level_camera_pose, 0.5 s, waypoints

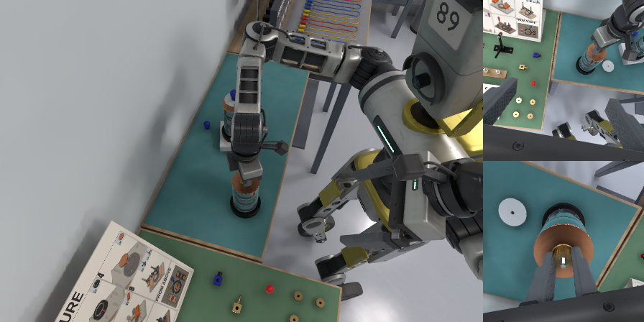R 7 698 397, 0 100 0, 29 0 -96, 20. L 181 441 199, -56 80 21, 35 0 94, 110. Base. Camera 867, 0 84 54, 100 1 0
R502674349500600500529500404020 L545610300444580521535500594110 B500500500

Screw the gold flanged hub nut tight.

R502674349500600501429500430000 L546610300444581520534500594110
